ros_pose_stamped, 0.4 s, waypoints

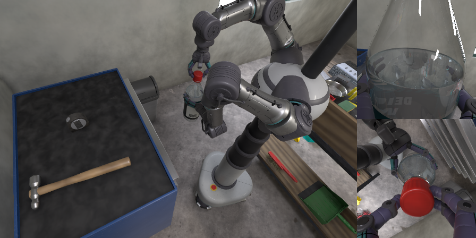R 322 60 208, -1 0 -100, 98 22 -1, 26, tips 0 -19 95, 8 18 96, -8 18 96. L 325 53 99, 66 -75 0, -75 -66 0, 62, tips 0 35 97, 8 -39 98, -8 -38 97. Camera 258 582 637, 13 -58 -80, -95 -30 6
right_pose: {position: {x: 0.3224, y: 0.0604, z: 0.2083}, orientation: {x: -0.624, y: -0.781, z: 0.002, w: 0.003}}
right_gripper: {position: 0.0256}
right_thumb: {thumb_x: 0.0000, thumb_y: -0.0187, thumb_z: 0.0949}
right_index: {index_x: 0.0076, index_y: 0.0182, index_z: 0.0964}
right_middle: {middle_x: -0.0076, middle_y: 0.0181, middle_z: 0.0963}
left_pose: {position: {x: 0.3248, y: 0.0530, z: 0.0990}, orientation: {x: 0.645, y: -0.291, z: 0.642, w: 0.294}}
left_gripper: {position: 0.0617}
left_thumb: {thumb_x: 0.0000, thumb_y: 0.0347, thumb_z: 0.0966}
left_index: {index_x: 0.0076, index_y: -0.0389, index_z: 0.0983}
left_middle: {middle_x: -0.0076, middle_y: -0.0378, middle_z: 0.0973}

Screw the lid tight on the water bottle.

right_pose: {position: {x: 0.3206, y: 0.0584, z: 0.2086}, orientation: {x: -0.817, y: -0.577, z: 0.002, w: 0.002}}
right_gripper: {position: 0.0110}
right_thumb: {thumb_x: 0.0000, thumb_y: 0.0158, thumb_z: 0.0702}
right_index: {index_x: 0.0076, index_y: -0.0128, index_z: 0.0804}
right_middle: {middle_x: -0.0076, middle_y: -0.0113, middle_z: 0.0806}
left_pose: {position: {x: 0.3245, y: 0.0532, z: 0.1003}, orientation: {x: 0.645, y: -0.292, z: 0.643, w: 0.291}}
left_gripper: {position: 0.0469}
left_thumb: {thumb_x: 0.0000, thumb_y: -0.0055, thumb_z: 0.0838}
left_index: {index_x: 0.0076, index_y: -0.0141, index_z: 0.0986}
left_middle: {middle_x: -0.0076, middle_y: 0.0023, middle_z: 0.0893}
